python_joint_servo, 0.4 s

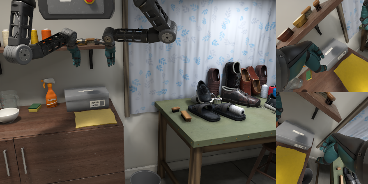R joints 24 44 -73 127 -1 -82 78, 365 -102 426, 0 0 -100, 100 0 0, 28, tips 15 25 124, 21 68 125, 4 69 125, -12 69 122. L joints -19 12 -29 127 -18 -74 33, 362 104 427, -1 -1 -100, -100 -1 1, 28, tips 15 -25 125, 21 -68 125, 4 -68 126, -12 -69 122. Torso joints 759. Base. Camera -1273 -227 749, 95 -4 -30, -4 -100 -1
right.servo_j([0.427, 0.764, -1.276, 2.210, -0.010, -1.426, 1.358])
right.gripper.move(0.028)
right.move_thumb(0.015, 0.025, 0.124)
right.move_index(0.021, 0.068, 0.125)
right.move_middle(0.004, 0.069, 0.125)
right.move_ring(-0.012, 0.069, 0.122)
left.servo_j([-0.325, 0.218, -0.514, 2.224, -0.313, -1.289, 0.574])
left.gripper.move(0.028)
left.move_thumb(0.015, -0.025, 0.125)
left.move_index(0.021, -0.068, 0.125)
left.move_middle(0.004, -0.068, 0.126)
left.move_ring(-0.012, -0.069, 0.122)
torso.move(0.759)
base.move(0.000, 0.000, 0.000)

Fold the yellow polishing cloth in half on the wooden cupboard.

right.servo_j([0.427, 0.764, -1.276, 2.210, -0.009, -1.425, 1.359])
right.move_index(0.021, 0.069, 0.125)
right.move_middle(0.004, 0.068, 0.125)
left.servo_j([-0.325, 0.218, -0.514, 2.224, -0.315, -1.290, 0.574])
left.move_middle(0.004, -0.068, 0.125)
left.move_ring(-0.013, -0.069, 0.122)
base.move(0.010, -0.044, 0.144)
